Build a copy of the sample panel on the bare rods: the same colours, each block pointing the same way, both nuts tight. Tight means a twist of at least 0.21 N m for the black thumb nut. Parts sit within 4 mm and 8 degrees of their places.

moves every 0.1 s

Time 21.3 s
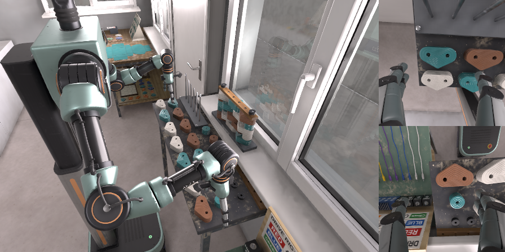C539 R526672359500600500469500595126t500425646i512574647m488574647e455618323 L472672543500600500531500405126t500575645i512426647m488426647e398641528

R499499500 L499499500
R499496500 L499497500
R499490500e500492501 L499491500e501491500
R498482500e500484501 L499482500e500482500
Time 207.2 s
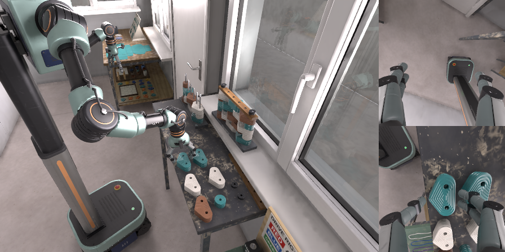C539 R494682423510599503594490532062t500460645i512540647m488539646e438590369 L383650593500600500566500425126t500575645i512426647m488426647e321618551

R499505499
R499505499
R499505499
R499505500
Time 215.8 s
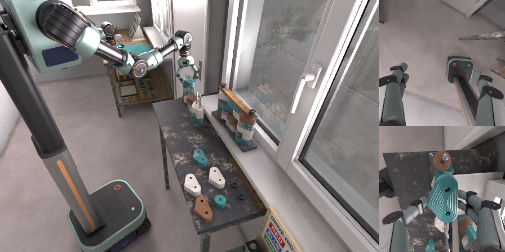C539 R500646540510599503595490531052t500466645i512535646m488535646e441599480 L382650594500600500566500425126t500575645i512426647m488426647e320618551

R499508499
R499511499
R499514498
R500516498
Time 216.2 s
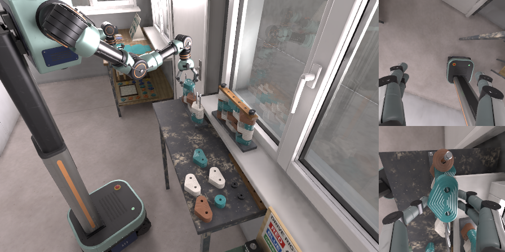C539 R500652540509600503595490531052t500466645i512535646m488535646e441599479 L382650594500600500566500425126t500575645i512426647m488426647e320618551

R500518498
R500516498
R499513498
R499509498
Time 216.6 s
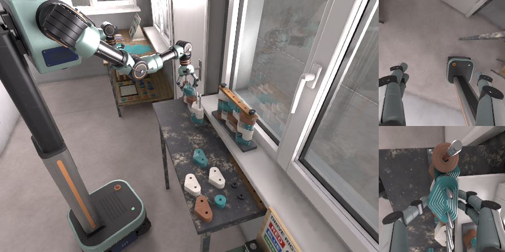C539 R500658540509600503595490531052t500466645i512535646m488535646e441599478 L383650594500600500566500425126t500575645i512426647m488426647e320618551

R499506498
R499502498
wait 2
R499499499t500513498i500490499m500490499
Rt500501500i500499500m500499500
Rt500499500i500501500m500501500
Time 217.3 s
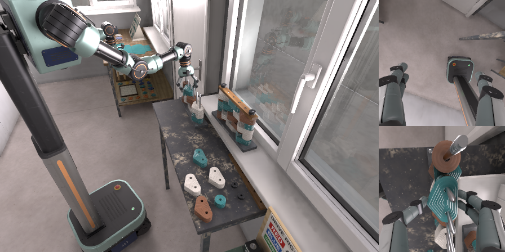C539 R500660540510600503595490531053t500465645i512535647m488536646e441599478 L382650594500600500566500425126t500575645i512426647m488426647e320618551

Rt500498500i500502500m500502500
Rt500497500i500503500m500503500
Rt500496500i500503500m500503500
Ri500503500m500503500
Ri500501500m500501500
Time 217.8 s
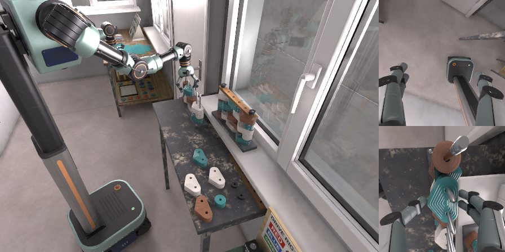C539 R500660540510600503595490531062t500460645i512540647m488540646e441599478 L382650594500600500566500425126t500575645i512426647m488426647e320618551

hold
Rt500499500
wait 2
R500493498t500497500i500502500m500502500
R500486497
R499479497t500498500
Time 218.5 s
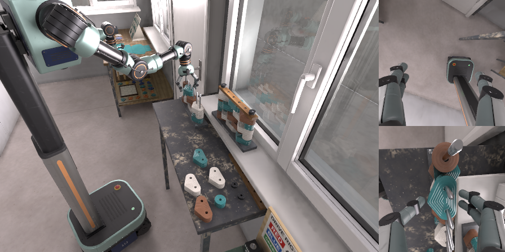C539 R500658540510599503595490531066t500457645i512541647m488541646e441600478 L382650594500600500566500425126t500575645i512426647m488426647e320618551

R499473497
R499465497
R497461495
R486468485502500500500
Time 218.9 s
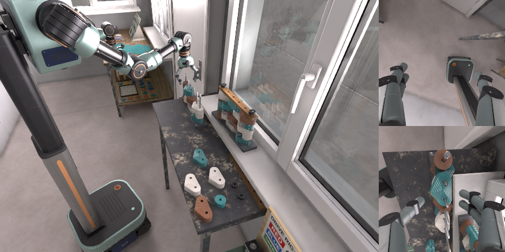C539 R499644539510599503595490531067t500457645i512541647m488541646e440600479 L382650594500600500566500425126t500575645i512426647m488426647e320618551

R476480473504499500500
R476496462504499501500
R483505455503499501500
R494512451
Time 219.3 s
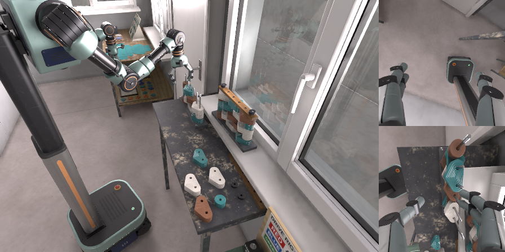C539 R491640525510599509594488531067t500457645i512541647m488542646e431611470 L382650594500600500566500425126t500575645i512426647m488426647e320618551

R504515449
R510516449
R511514451499499501500
R512512453
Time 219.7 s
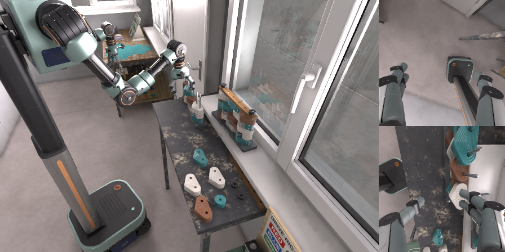C539 R494647505509599509594489532067t500457645i512541647m488542646e433619451 L383650594500600500566500425126t500575645i512426647m488426647e320618551

R514512452498500500500
R514513453498500500500
R514514453498500501500
R515514452
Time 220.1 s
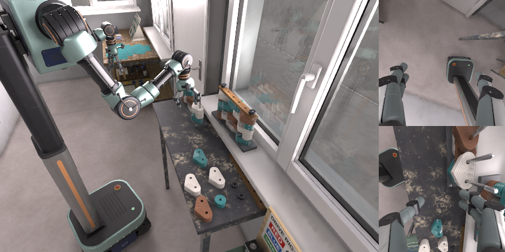C539 R500653485508599506594490533067t500457645i512541647m488541646e440619430 L382650593500600500566500425126t500575645i512426647m488426647e320618551

R516513453499500501500
R516512454499499501500
R515511454499499501500
R515510454498500501500
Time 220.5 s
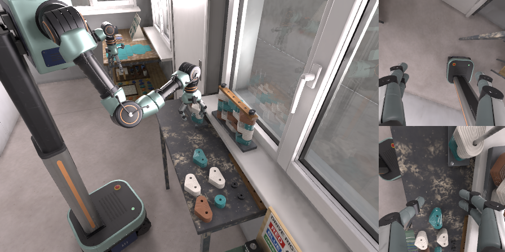C539 R506658468507600505594492533067t500457645i512541647m488542646e446614409 L383650593500600500566500425126t500575645i512426647m488426647e320618551

R515508454
R515508453499499501500
R515509451499499501500
R515510453499500501500
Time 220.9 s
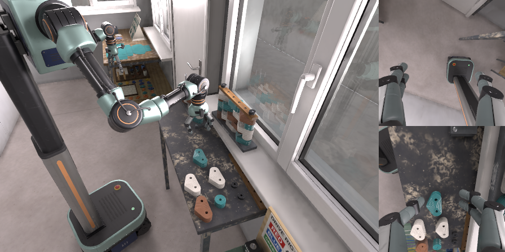C539 R514662446505600503594494534067t500457645i512541647m488542646e450604393 L383650593500600500566500425126t500575645i512426647m488426647e320618551

R516511452499500501500
R515511454499500502500
R515511453
R515511453499499501500
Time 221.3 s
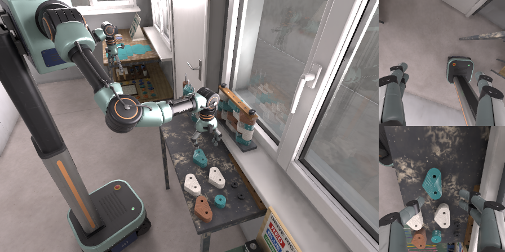C539 R521667426503600501594497534067t500457645i512541647m488542646e453595384 L383650593500600500566500425126t500575645i512426647m488426647e321618551

R513511454499499501500
R511513456
R510515460499500501500
R509517468
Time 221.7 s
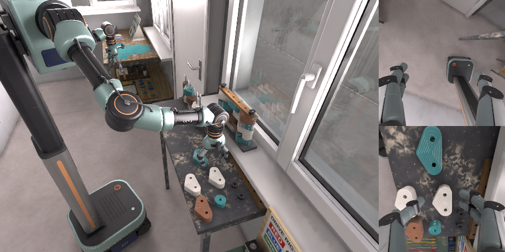C539 R527674407501600500594499535067t500457645i512541647m488542646e455591382 L383650593500600500566500425126t500575645i512426647m488426647e321618551

R507518478
R504516486500500500500
R501513493
R499507497
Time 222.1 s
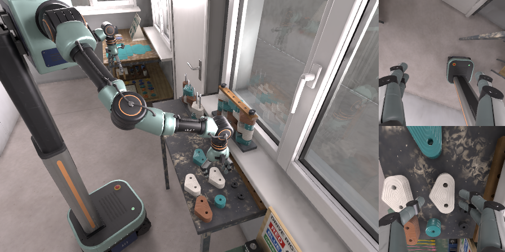C539 R530681400500600501594500535067t500457645i512541647m488541646e456594387 L383650593500600500566500425126t500575645i512426647m488426647e321618551

hold
hold
hold
hold
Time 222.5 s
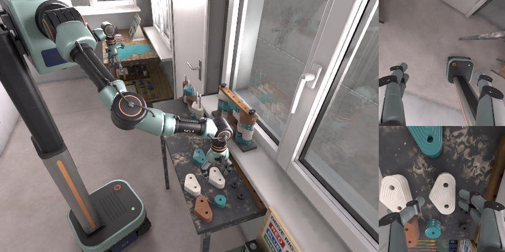C539 R530682400500600500594500535067t500457645i512541647m488541646e456595387 L383650593500600500566500425126t500575645i512426647m488426647e321618551

hold
R499499501
R498498502
hold
hold
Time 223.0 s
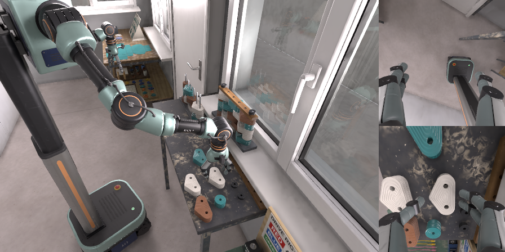C539 R529681401500600500594500535067t500457645i512541647m488542646e456595387 L383650593500600500566500425126t500575645i512426647m488426647e321618551

hold
R499500500
R499501499
R499503499
R499504499
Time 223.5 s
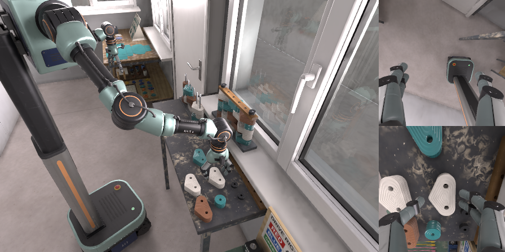C539 R530682400500600500594500535067t500457645i512541647m488542646e456595388 L383650593500600500566500425126t500575645i512426647m488426647e321618551

R499505499
R499505499
R498505499
R498505499
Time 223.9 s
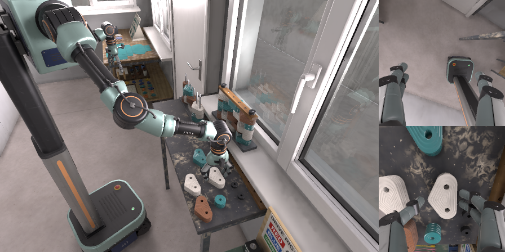C539 R530685400500600500594500535067t500457645i512541647m488542646e456596390 L383650593500600500566500425126t500575645i512426647m488426647e321618551

R499504500
R500503500
hold
hold
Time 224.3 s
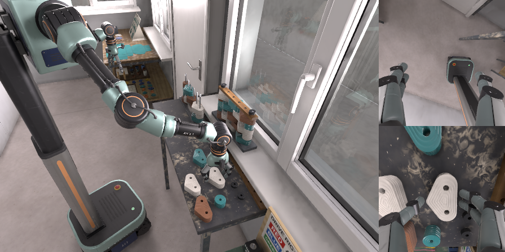C539 R530687400500600500594500535067t500457645i512541647m488541646e457597391 L383650593500600500566500425126t500575645i512426647m488426647e321618551

R498499500
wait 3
Rt500505500i500495500m500495500
hold
Rt500505500i500495500m500495500
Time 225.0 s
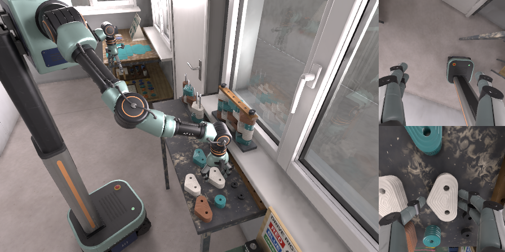C539 R530687400500600500594500535061t500460645i512538647m488538646e457597391 L383650593500600500566500425126t500575645i512426647m488426647e321618551

Rt500505500i500495500m500495500
Rt500505500i500495500m500495500
Rt500501500i500499500m500499500
Rt500508499i500494499m500494499
Rt500516497i500488498m500488498
Rt500523494i500482496m500483496
hold
Rt500523494i500481496m500482496
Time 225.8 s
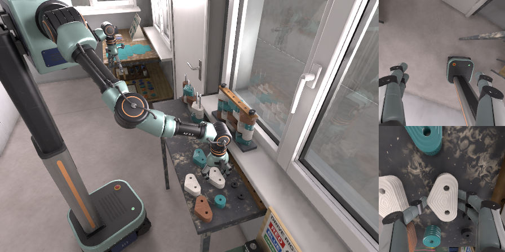C539 R530687400500600500594500535052t500465645i512534646m488534646e457597391 L383650593500600500566500425126t500575645i512426647m488426647e321618551

R499496500
R499492501500499500500
R498486503500497500500
R497481506500495500500
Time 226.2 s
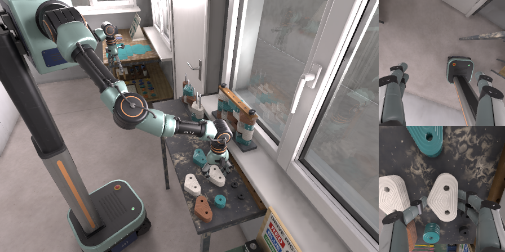C539 R530684401500600500593500538052t500465645i512534647m488534646e456596390 L383650593500600500566500425126t500575645i512426647m488426647e321618551

R495479510500492499500
R494478516500489499500
R491479521500486499500
R490480525500483499500
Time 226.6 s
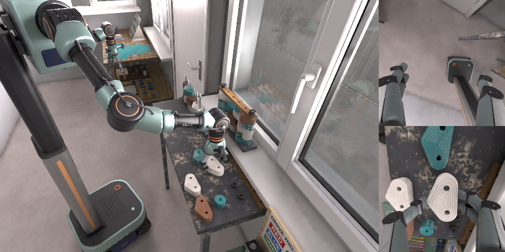C539 R527676408501600500585499553052t500465645i512534647m488534646e455593384 L383650593500600500566500425126t500575645i512426647m488426647e321618551

R489482527500481499500
R489484528500481499500
R490486527501481499500
R490487528501481499500
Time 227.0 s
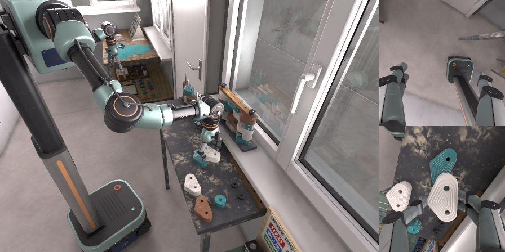C539 R523670420503600501566497575052t500465645i512534647m488534646e453592382 L383650593500600500566500425126t500575645i512426647m488426647e321618551

R490488529500481499500
R489489530500482499500
R490490529500482499500
R489491529500481499500
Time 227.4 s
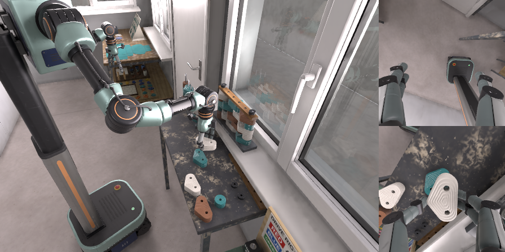C539 R519666432504600501544497590052t500465645i512534647m488534646e452596385 L383650593500600500566500425126t500575645i512426647m488426647e321618551

R489491528500481498500
R489490528500481498500
R489490528500481498500
R489490528500481498500
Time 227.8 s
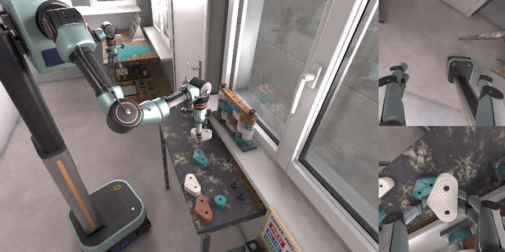C539 R516663443506600503520496598052t500465645i512534647m488534646e451602390 L383650593500600500566500425126t500575645i512426647m488426647e321618551

R490490527500482498500
R490489527500481498500
R489488527500481498500
R489489527500481498500
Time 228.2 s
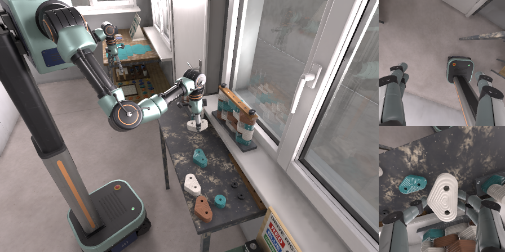C539 R511659455508600504489496599052t500465645i512534647m488534646e449607398 L383650593500600500566500425126t500575645i512426647m488426647e321618551

R489490527500481498500
R489489527500481497500
R489489526499482497500
R489489525499482497500
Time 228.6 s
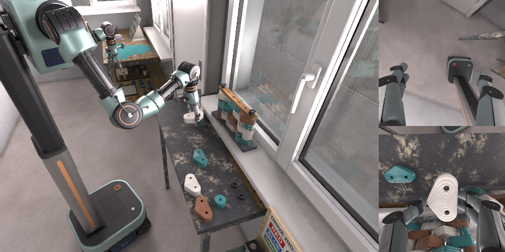C539 R507655467511599506462498593052t500465645i512534647m488534646e446613407 L383650593500600500566500425126t500575645i512426647m488426647e320618551

R489489525500481497500
R490488525500481497500
R491488525499482497500
R491488525499482497500
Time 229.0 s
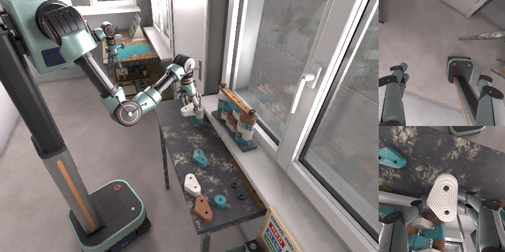C539 R504650478513599509439501579052t500465645i512534647m488534646e443617418 L383650593500600500566500425126t500575645i512426647m488426647e320618551

R491488525499482497500
R492488525499481497500
R492488525499481497500
R492489524499481497500
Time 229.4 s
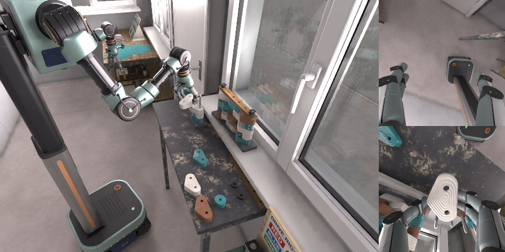C539 R501646489514598511420505559052t500465645i512534647m488534646e439620430 L383650593500600500566500425126t500575645i512426647m488426647e320618551

R493489523498482497500
R495488521498482498500
R496488520498482498500
R497489521498481498500
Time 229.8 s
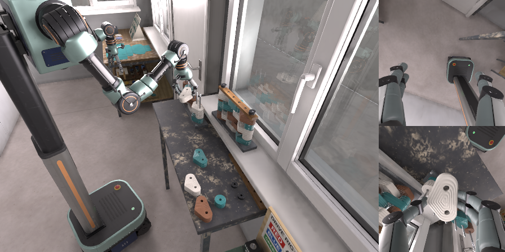C539 R499642498515598512407510535052t500465645i512534647m488534646e437619442 L383650594500600500566500425126t500575645i512426647m488426647e320618551

R498490520497481499500
R501490519496481500500
R504490519496482500500
R507490518496482501500
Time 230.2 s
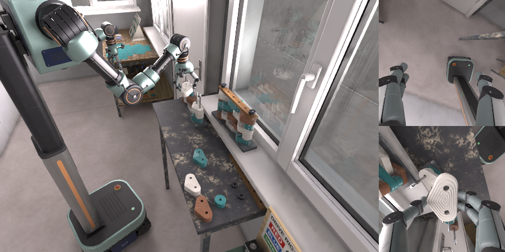C539 R499639506512599510401511511052t500465645i512534647m488534646e438616453 L382650594500600500566500425126t500575645i512426647m488426647e320618551

R510492517496482502500
R514493516495482503500
R516495515495483503500
R517497514496486504500
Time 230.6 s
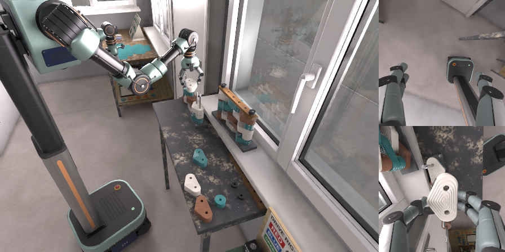C539 R506637514505600504402506482052t500465645i512534647m488534646e445609462 L383650594500600500566500425126t500575645i512426647m488426647e320618551

R517500512497488504500
R516502509497490503500
R511505506498493502500
R506506503499496501500
